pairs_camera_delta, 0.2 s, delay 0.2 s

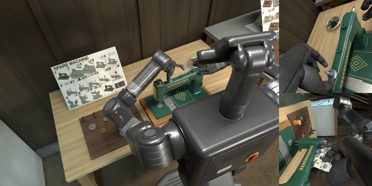R 321 -110 1073, -48 11 87, -79 37 -48, 10, tips 15 29 124, 15 64 125, 6 43 75, -10 40 66, -22 39 59. L 169 -89 1121, 7 66 75, -40 70 -59, 18, tips 15 -23 125, 15 -70 126, 6 -43 73, -10 -41 64, -22 -39 59. Base. Camera 1036, -8 -66 -75

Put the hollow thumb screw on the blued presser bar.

R: position x=+0 y=+0 z=+0 rotation rx=+0.1 ry=+0.0 rz=+0.0 grip=+1 thumb thumb_x=+0 thumb_y=+0 thumb_z=+0 index index_x=-1 index_y=+1 index_z=+1 middle middle_x=+0 middle_y=+0 middle_z=+0 ring ring_x=+0 ring_y=+0 ring_z=-1 little little_x=+0 little_y=+0 little_z=+0 | L: position x=-3 y=-20 z=-25 grip=-1 thumb thumb_x=+0 thumb_y=+0 thumb_z=+0 index index_x=+0 index_y=+0 index_z=+0 middle middle_x=+0 middle_y=-1 middle_z=+1 ring ring_x=+0 ring_y=+0 ring_z=+2 little little_x=+0 little_y=+0 little_z=+0 | base forward=+0 left=+0 turn_left=+0.0
